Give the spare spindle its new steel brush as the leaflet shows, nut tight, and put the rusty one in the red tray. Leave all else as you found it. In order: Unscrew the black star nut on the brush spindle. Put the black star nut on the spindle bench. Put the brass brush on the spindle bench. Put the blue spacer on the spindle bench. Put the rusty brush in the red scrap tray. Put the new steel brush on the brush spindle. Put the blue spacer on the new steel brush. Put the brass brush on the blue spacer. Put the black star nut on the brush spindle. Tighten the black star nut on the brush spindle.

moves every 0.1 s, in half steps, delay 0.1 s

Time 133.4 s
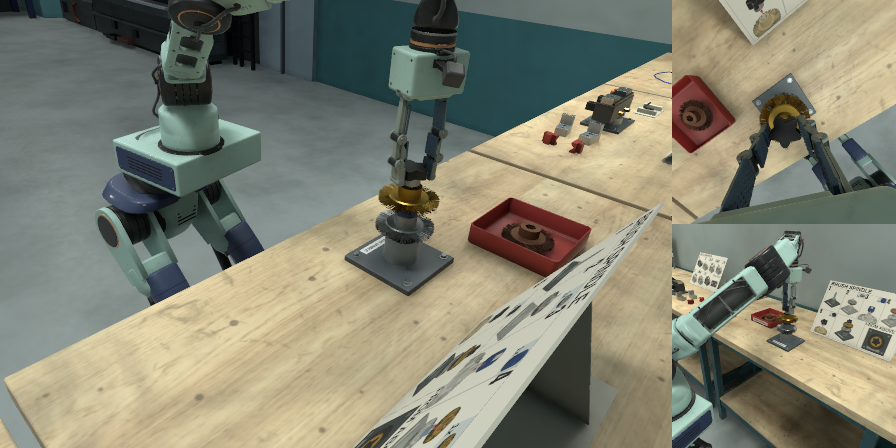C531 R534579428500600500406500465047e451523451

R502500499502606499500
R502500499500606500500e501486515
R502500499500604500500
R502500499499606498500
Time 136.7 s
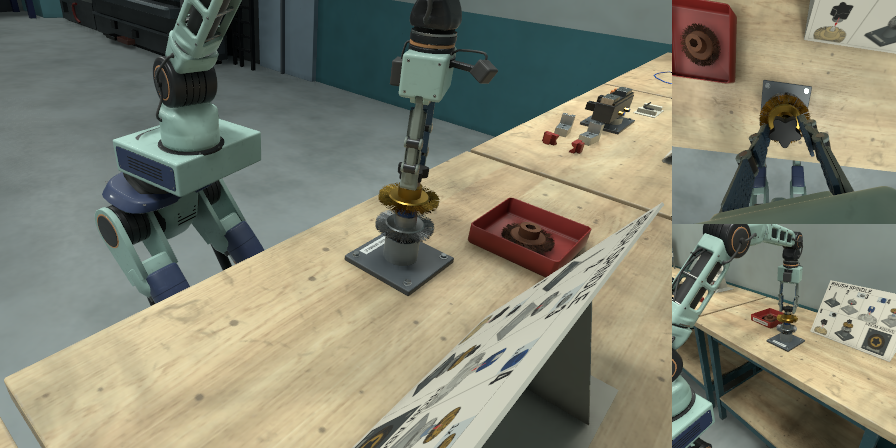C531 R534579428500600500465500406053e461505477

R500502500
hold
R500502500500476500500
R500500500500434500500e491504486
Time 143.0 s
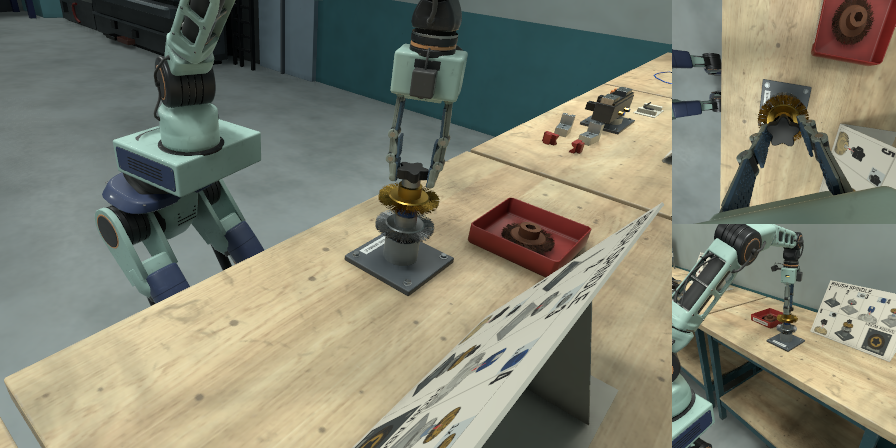C531 R534579428500600500590501457047e458508470

R501500497499606498500
R499500498500604500500
R499500498498606501500
R499500498498608501500e505494513
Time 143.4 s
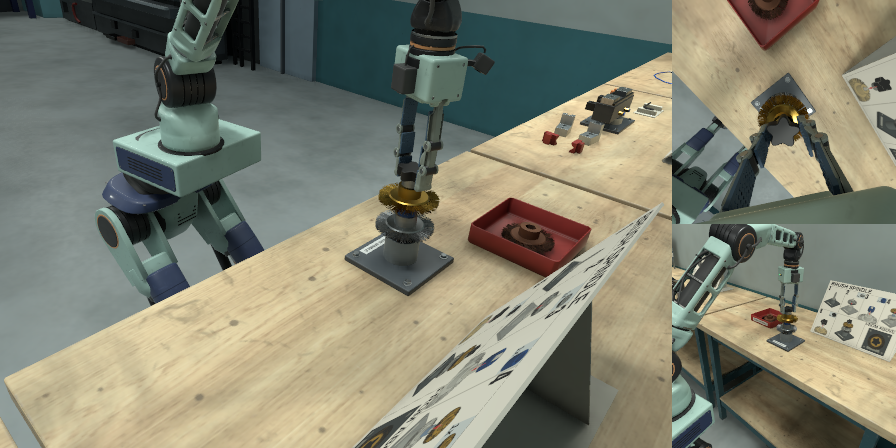C531 R534579428500600501542501409047e459507474

R499500498498598501500
R499500498498562501500
R502500499498520501500
hold
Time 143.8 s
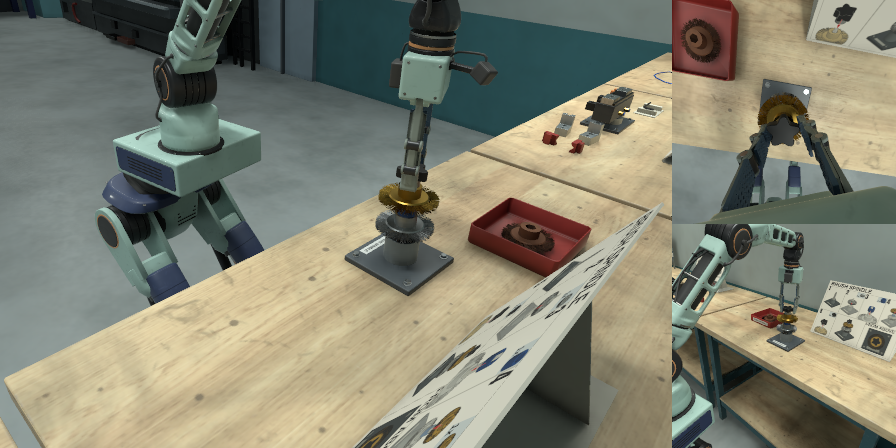C531 R534579427500600501468501405047e461506476

hold
R502500499498498501516
hold
R500500500
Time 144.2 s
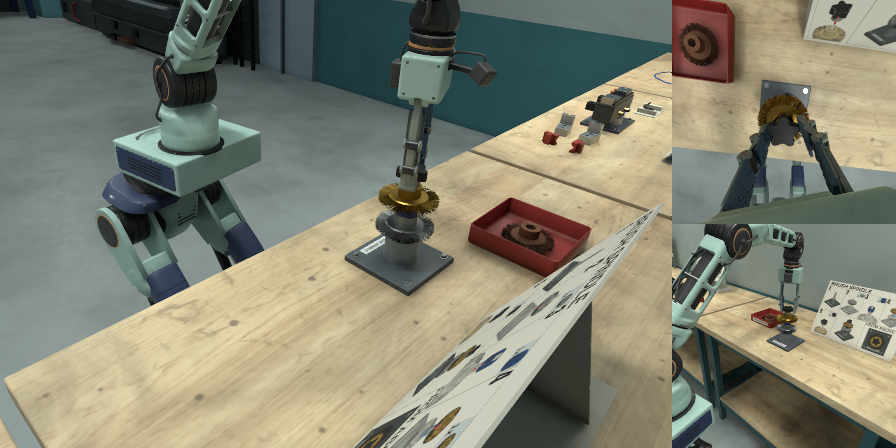C531 R534579427500600500465500407048e461506476

R498500501500500500500
R500500500500492500500
R500500500500456500500
R500500500500418500500
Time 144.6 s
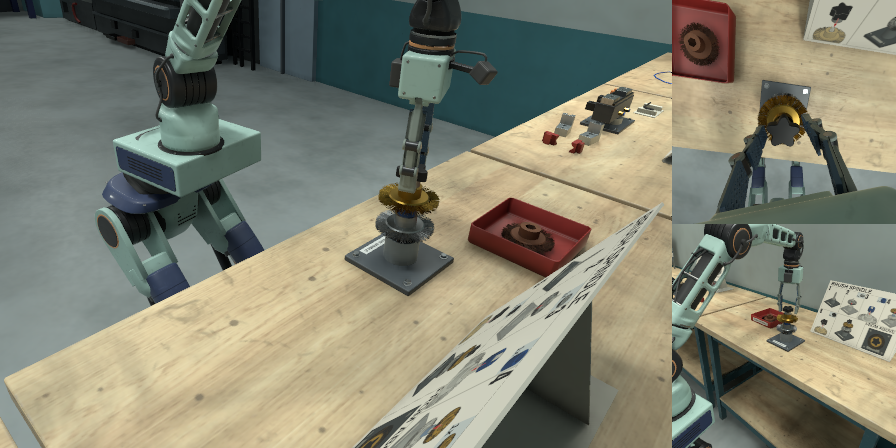C531 R534579427500600500467500406063e461505476

R500500500500402500500
R500500500500398500500e489506481
R500500500500394500500
R499500498500398500500
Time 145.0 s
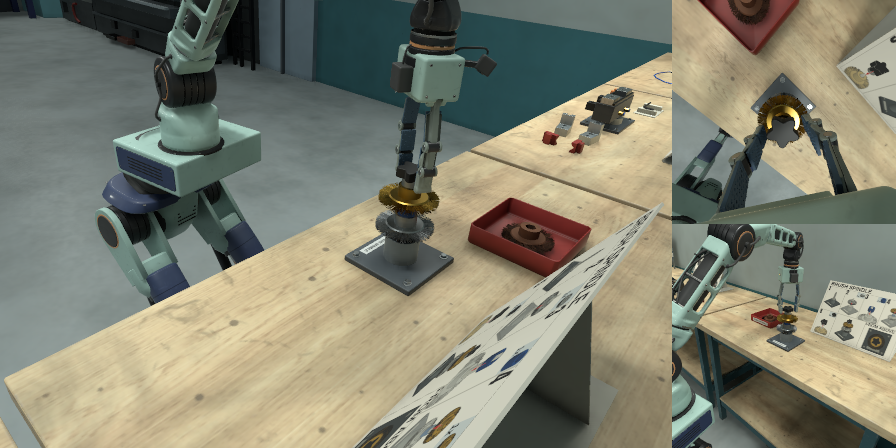C531 R534579427500600500536500407063e459506473

R501502502500398500500
R500502500500398500500
R500500500500396500500e491510480
R500500500498398501500
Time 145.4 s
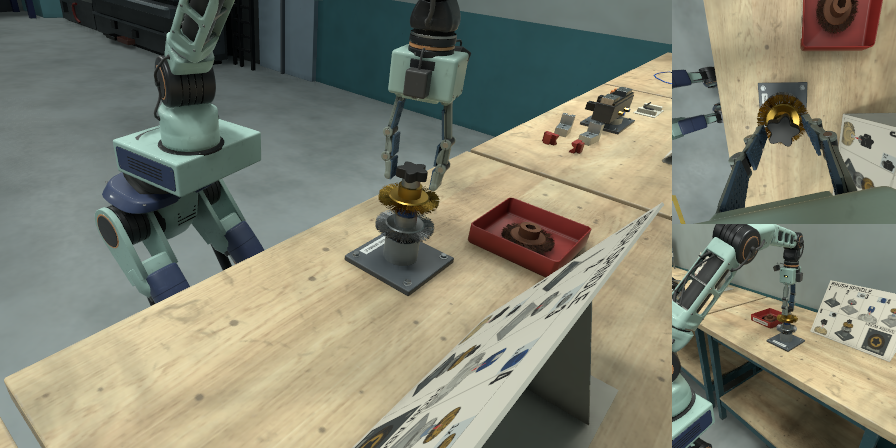C531 R534579427500600500592500460063e457508470

R500500500498400501500
R501500502501398502500e493514479
R500500500501398502500
R499502498500396500500
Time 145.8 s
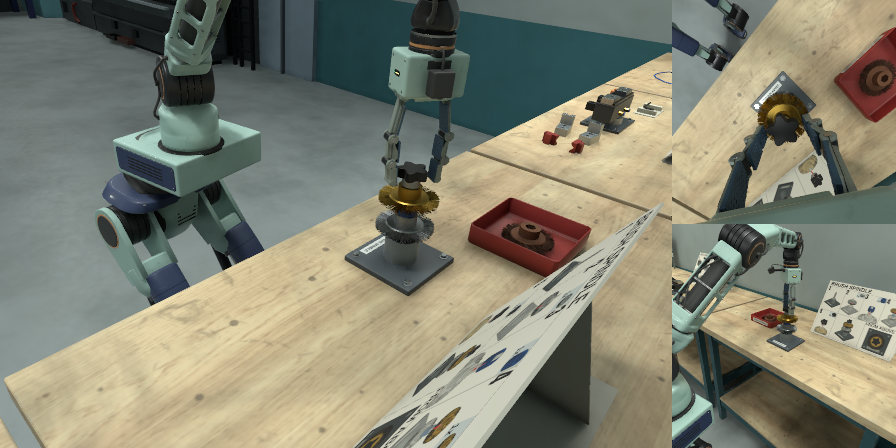C531 R534579428500600500593500537063e455510466

R500500500500398500500
R500500500500398500500e493514479
R502500499500396500500
R500500500500398500500
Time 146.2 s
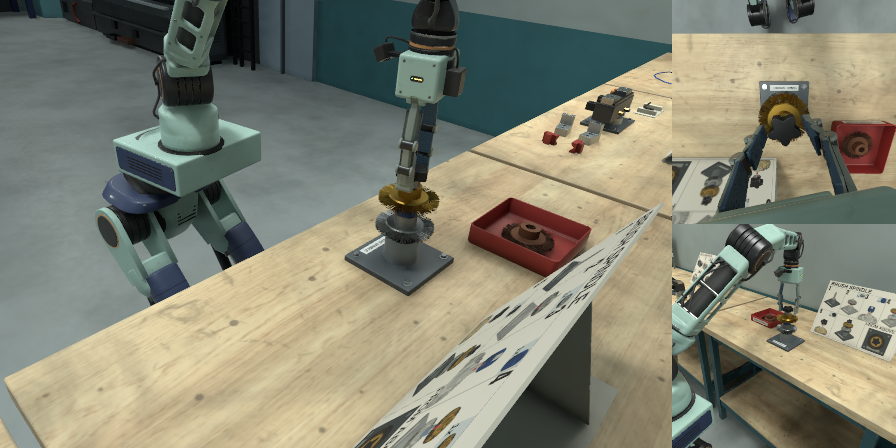C531 R534579427500600500539500592063e453512462

R501500502500398500500
R500500500498398501500e495518480
R500502500498396501500
R500502500500402500460
